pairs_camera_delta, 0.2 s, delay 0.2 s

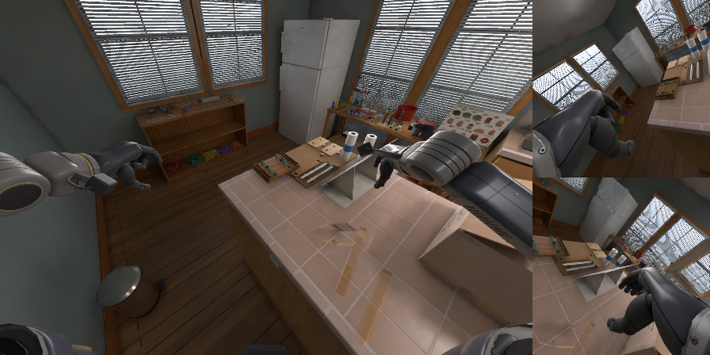R 328 -10 519, 10 56 83, 36 -79 49, 60, tips 15 10 124, 21 84 125, 4 84 125, -12 85 122, -27 87 110. L -297 -12 462, 9 39 92, -18 91 -37, 40, tips 15 -9 124, 15 -84 125, 6 -44 74, -10 -40 66, -21 -40 59. Base. Head 0 41. Camera 1672, 0 -75 -66

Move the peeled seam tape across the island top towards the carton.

R: position x=+1 y=+6 z=+4 rotation rx=+0.1 ry=+0.0 rz=+0.0 grip=-8 thumb thumb_x=+0 thumb_y=+6 thumb_z=+0 index index_x=+0 index_y=-5 index_z=+0 middle middle_x=+0 middle_y=-5 middle_z=+0 ring ring_x=+0 ring_y=-8 ring_z=+0 little little_x=+0 little_y=-7 little_z=+0 | L: position x=+1 y=+1 z=-2 rotation rx=+0.1 ry=+0.0 rz=+0.0 grip=+1 thumb thumb_x=+0 thumb_y=+0 thumb_z=+0 index index_x=+0 index_y=+0 index_z=+0 middle middle_x=+0 middle_y=+0 middle_z=+0 ring ring_x=+0 ring_y=+0 ring_z=+0 little little_x=+1 little_y=+0 little_z=-1 | base forward=+0 left=+0 turn_left=+0.0 | head pan=+0.0 tilt=-0.1
